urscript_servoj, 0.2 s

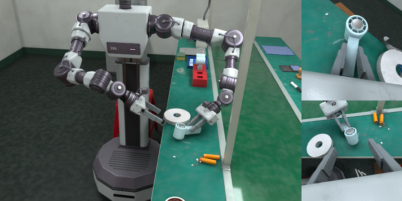R joints 62 4 -69 79 -54 1 -134, 472 234 877, -12 82 -56, 98 18 6, 83. L joints 39 84 -83 95 -7 34 -130, 429 375 789, 44 -71 -55, -85 -53 1, 25. Torso joints 680. Camera 1569 339 1562, -87 -11 -48, -13 99 1
servoj([1.0793, 0.0772, -1.1980, 1.3795, -0.9486, 0.0139, -2.3353]) # right
rq_move(52) # right
servoj([0.6888, 1.4611, -1.4538, 1.6503, -0.1185, 0.5999, -2.2748]) # left
rq_move(194) # left
set_torso([0.680])

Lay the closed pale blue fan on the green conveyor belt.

servoj([1.0791, 0.0777, -1.1979, 1.3809, -0.9485, 0.0131, -2.3349]) # right
servoj([0.6646, 1.5490, -1.4447, 1.7474, -0.0209, 0.5078, -2.1617]) # left
rq_move(255) # left
